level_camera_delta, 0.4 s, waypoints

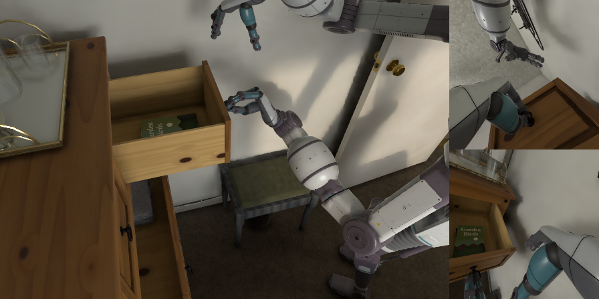R 34 517 883, 0 100 0, -87 0 50, 119, tips 21 -14 152, 30 130 154, 6 130 155. L 17 701 789, -96 -5 -27, -5 100 -2, 0, tips 16 -52 151, 26 -65 154, 5 -70 155. Camera 1063, 0 76 65, 100 0 0

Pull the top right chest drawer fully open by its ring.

R500500500t500500500i500500500m500500500 L520502504500500500510t503510501i499490500m500492499
